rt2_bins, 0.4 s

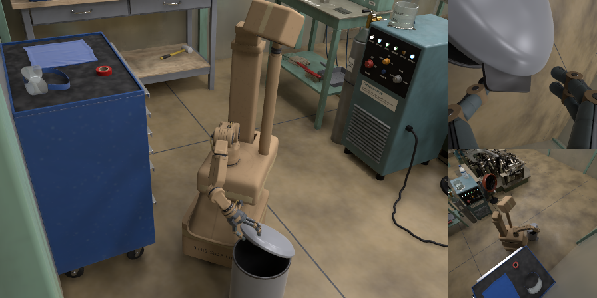R 410 213 515, -3 66 -75, -8 75 66, 61, tips 0 -39 122, 10 36 123, -10 36 123. Camera 1528 416 1711, -78 -23 -58, -31 95 5

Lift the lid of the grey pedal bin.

0 85 151 176 115 129 152 115 128 128 128 128 128 128 128 128 128
